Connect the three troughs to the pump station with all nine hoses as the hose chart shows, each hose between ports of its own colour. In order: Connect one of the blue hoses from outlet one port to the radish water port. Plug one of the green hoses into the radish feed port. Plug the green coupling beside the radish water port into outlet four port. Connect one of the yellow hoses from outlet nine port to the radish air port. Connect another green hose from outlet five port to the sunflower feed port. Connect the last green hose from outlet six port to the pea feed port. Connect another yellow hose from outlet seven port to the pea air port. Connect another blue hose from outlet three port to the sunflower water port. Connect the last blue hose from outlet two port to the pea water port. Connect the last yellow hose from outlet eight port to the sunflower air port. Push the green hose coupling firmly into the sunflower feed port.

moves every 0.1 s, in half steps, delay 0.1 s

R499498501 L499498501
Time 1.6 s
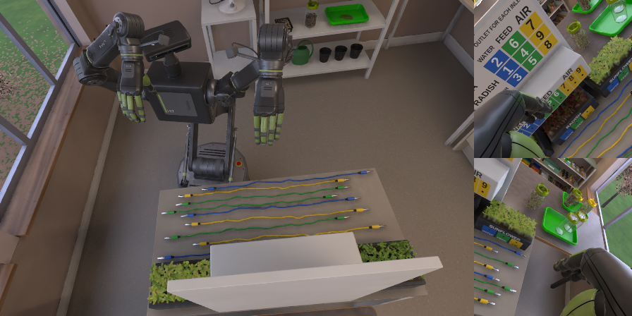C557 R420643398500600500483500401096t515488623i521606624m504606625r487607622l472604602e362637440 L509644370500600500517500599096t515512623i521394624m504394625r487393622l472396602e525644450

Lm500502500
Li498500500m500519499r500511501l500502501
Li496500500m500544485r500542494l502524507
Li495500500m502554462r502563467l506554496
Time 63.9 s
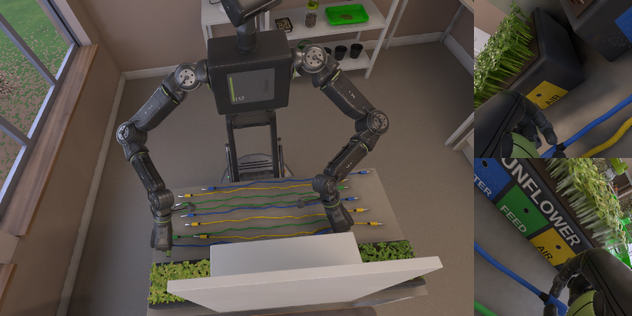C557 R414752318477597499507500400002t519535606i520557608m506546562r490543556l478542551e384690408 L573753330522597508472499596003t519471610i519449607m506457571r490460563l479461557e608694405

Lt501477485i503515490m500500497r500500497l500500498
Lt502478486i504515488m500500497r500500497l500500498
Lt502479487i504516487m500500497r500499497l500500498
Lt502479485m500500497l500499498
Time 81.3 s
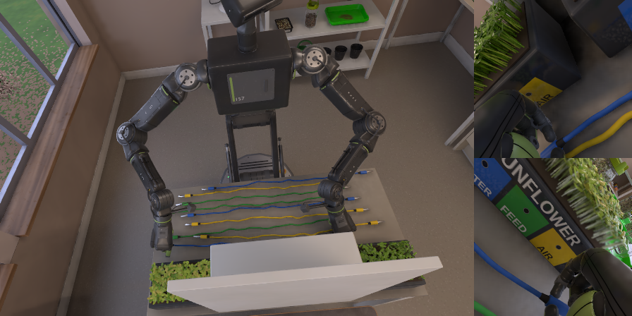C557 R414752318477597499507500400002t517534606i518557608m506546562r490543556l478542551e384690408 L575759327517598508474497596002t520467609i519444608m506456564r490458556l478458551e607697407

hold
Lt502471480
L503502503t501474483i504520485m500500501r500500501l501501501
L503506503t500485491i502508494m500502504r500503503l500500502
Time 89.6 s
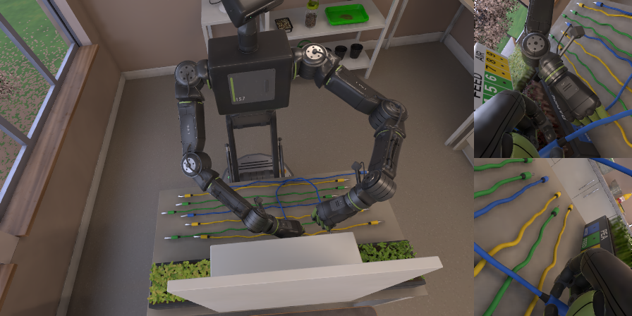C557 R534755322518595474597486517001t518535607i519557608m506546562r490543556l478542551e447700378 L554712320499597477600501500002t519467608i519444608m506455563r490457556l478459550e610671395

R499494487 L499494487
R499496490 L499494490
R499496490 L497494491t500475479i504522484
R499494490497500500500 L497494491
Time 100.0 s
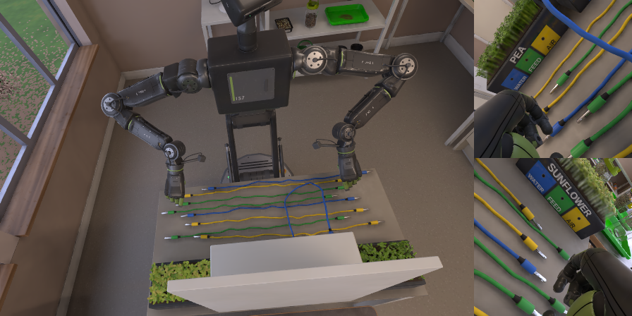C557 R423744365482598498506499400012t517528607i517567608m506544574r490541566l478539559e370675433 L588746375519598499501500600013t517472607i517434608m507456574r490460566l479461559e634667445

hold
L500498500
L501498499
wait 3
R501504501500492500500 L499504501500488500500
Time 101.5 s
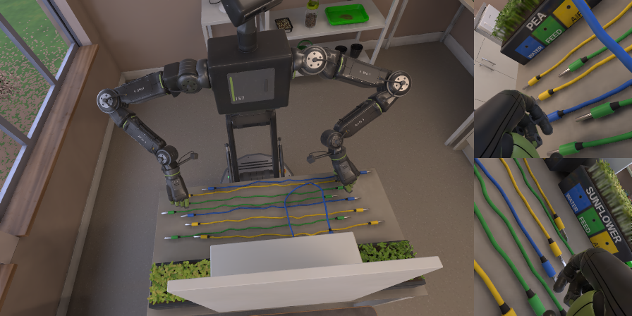C557 R424751364482598493544501410012t517528607i517567608m506544574r490541566l478539559e369669434 L587751375517598506460501592013t517472607i517434608m507456574r490460566l479461559e631677436

R500524500500476500500 L497522503499474499500
R501528501500486500500 L499528501500484500500
R500528503 L500530500500494500500
R501522501 L501524501
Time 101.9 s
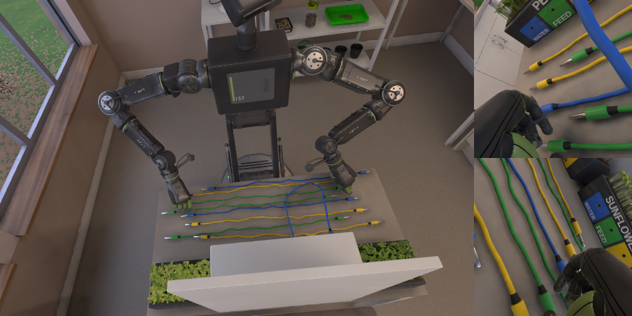C557 R424757364483598491556502417012t517528607i517567608m506544574r490541566l478539559e369671434 L587757375516598509446501584013t517472607i517434608m507456574r490460566l479461559e627684432

R500516503 L501516501
R501508501 L501508501
hold
Ri500499500
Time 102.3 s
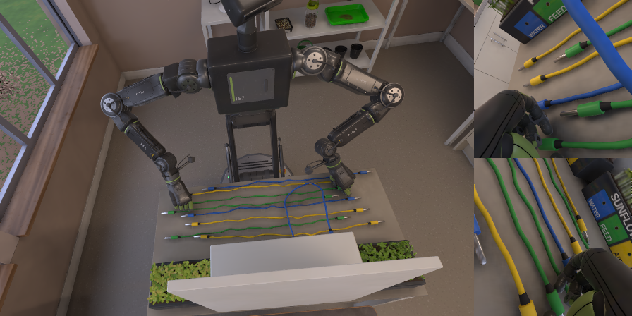C557 R424760364483598490556502417012t517528607i517566608m506544574r490541566l478539559e370674434 L587760375516598508446502584013t517473607i517434608m507456574r490460566l479461559e626685431

hold
Rt500500499 Lt500499500
hold
hold
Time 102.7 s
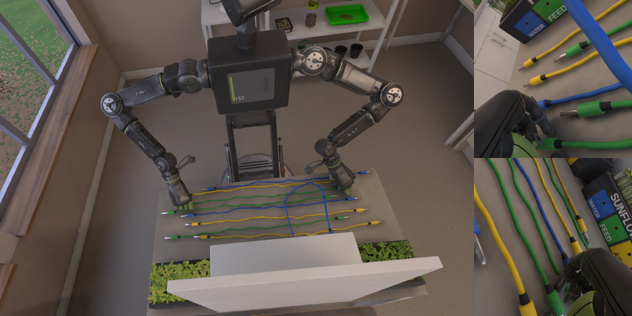C557 R424760364483598490556501417012t517528606i517566608m506544574r490541566l478539559e370674434 L587760375516598509446501584012t517472607i517434608m507456574r490460566l479461559e626685431

hold
R500498503t501504500i501495500 L501498501t500495500i500505500
R500492503 L501494501
Ri501495500 Li501505500
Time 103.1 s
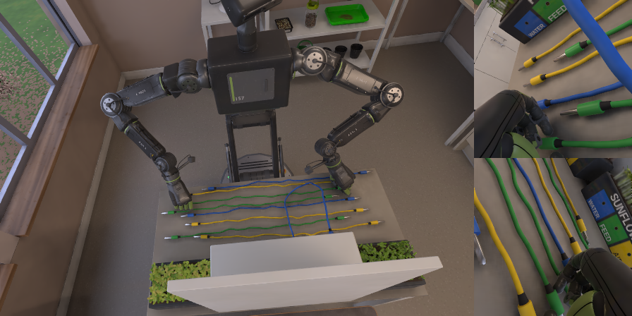C557 R424759364483598491556502417009t517530606i518564608m506544574r490541566l478539559e370674434 L587760376516598509446501584009t517470607i518436608m507456574r490460566l479461559e626685431

Rt500502501i500495500 L500498500i501505500
Rt500498500i500499499 Lt500503500i500501500
Rt500507496i501491495m500500499r500500499l501500499 Lt501493496i501509495m500500499r500500499l500500499
Rt502517491i504484490m500500497r500500497l501500497 Lt502482490i503517489m500500497r500500497l500500497
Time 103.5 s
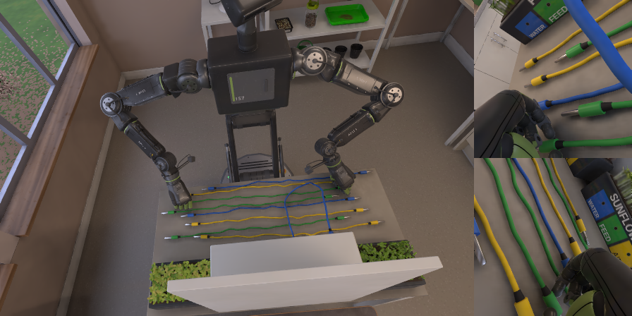C557 R424759364483598491556502417006t518531607i518560608m506544574r490541566l478539559e370673434 L587760375516598508446502584006t517469607i518440608m507456574r490460566l479461559e627685431

R501496501t503522487i505481487 L501496501t503476486i505522485l501500497
R501488501500504500500i504482488m500500497r500500497l501501497 L501488501500502500500t503476485m500500497r500500497
R499480501500508500500t502524484i504480488m500500497r500500497 L500480500500506500500i504522485m500500497r500500497l501499498e507482499
R499476501499514501500m500500497l501501498 L499478501501514499500i505522484m500500497l501499498
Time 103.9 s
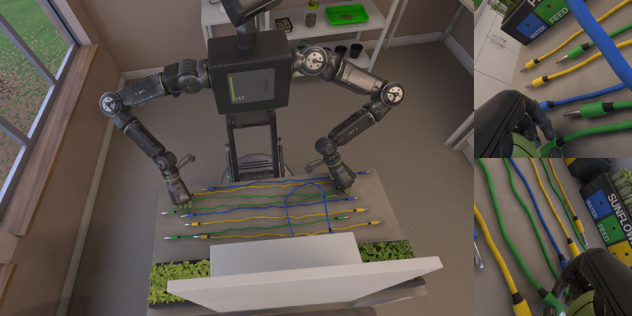C557 R424757364483598491554502416002t519534607i519557606m506544570r490541562l479539556e370673434 L587758375516598508447501585002t518466607i519442608m507456570r490460562l479461556e627685432

R501476501497520503500i504479487m500500497r500500497l500500498 L499480501502522496500t503476483m500500497r500500497l500500498
R504480502496526504500m500500497l500500498 L499482501502526496500m500500497l500500498
R504484502496528504500 L499486501503528497500m500500497r500499497l500500498
R503488503497526503500i505479484m500500497r500501498l500501498 L499488501503526497500
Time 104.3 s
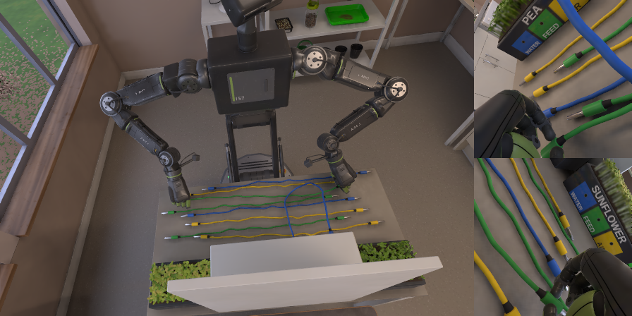C557 R424753364480598492540501408001t519535607i519557608m507544566r490541559l479540553e370673434 L587754375520598507462502592002t520466608i518443608m507456566r490460559l479460553e629680433

R501490501497522503500 L499492501502522496500t500476482m500500497r500499498l500499498
R501494501499512501500 L500494500500512497500
Rm500501499r500501499l500501499 L500498500500504500500
R500498500 Lm500499499r499499499l500499499
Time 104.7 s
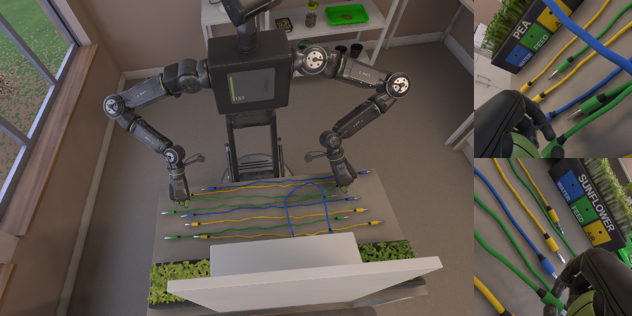C557 R424752364478597493528500404001t519535607i518557608m507544564r490541557l478541552e371677434 L586753375523597505474501597001t520466608i518443608m507456563r490459557l478459551e630678435

hold
Rr500501499
hold
R501500501
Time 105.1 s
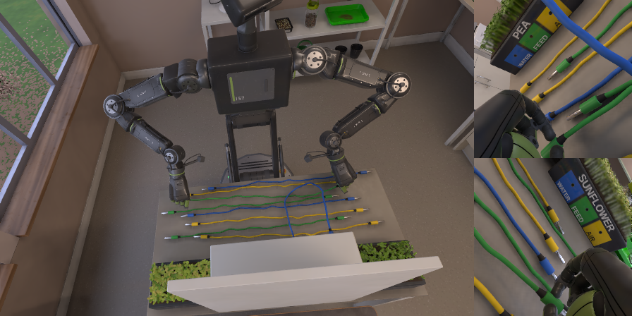C557 R424752364478597494528500404001t519535607i518557608m507545563r490543556l478542551e371677434 L586753375523597505475501597001t520465607i518443608m507455562r490458556l478458551e630678435

hold
R501500501
hold
hold
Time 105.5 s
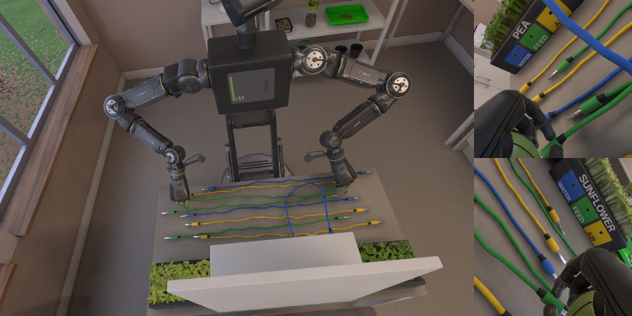C557 R424752364478597494528500404001t519535607i518557608m507545563r490543556l478542551e371678434 L586753375523597505475501597001t520464607i518443609m507455562r490458556l478458551e630678435

Lt499479484i505522481r500499500
hold
hold
Lt500480487i505523481
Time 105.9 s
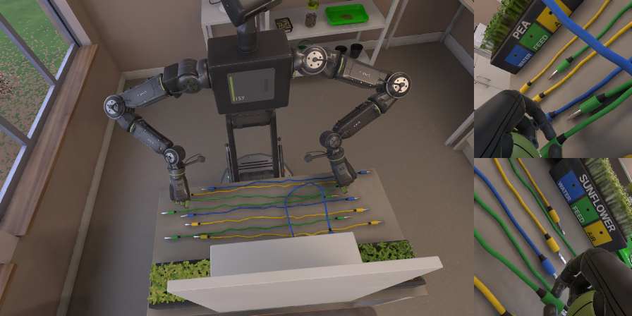C557 R424752364478597494528500404001t519535607i518557608m507545563r490543556l478542551e371678434 L586753375523597505474501597000t520464605i519442609m507455562r490457556l478458551e630678435

hold
hold
Lt501481488i506524479
L500502494499504501500
